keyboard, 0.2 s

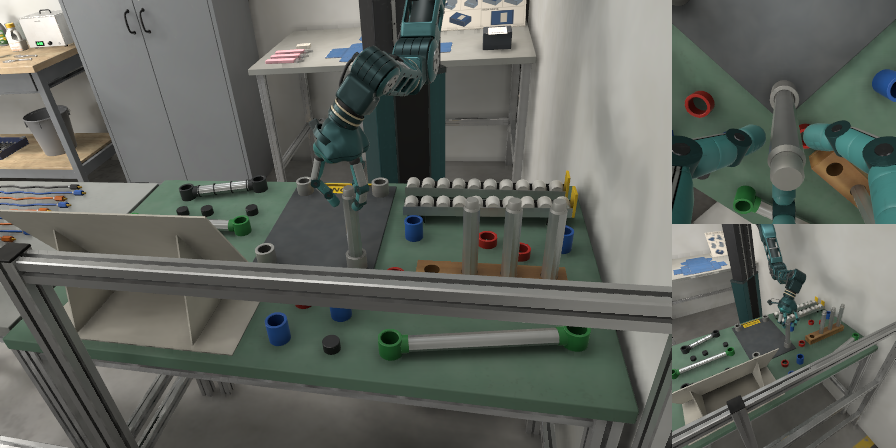R -32 490 844, 1 100 0, 100 -1 3, 35, tips 0 -25 152, 23 13 152, -23 13 152. Base. Camera 664, -6 54 84, 99 11 0

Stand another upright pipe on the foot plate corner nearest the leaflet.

> d5 r36 s2 z5 thumb 0 -1 0 index -1 0 0 middle 1 0 0
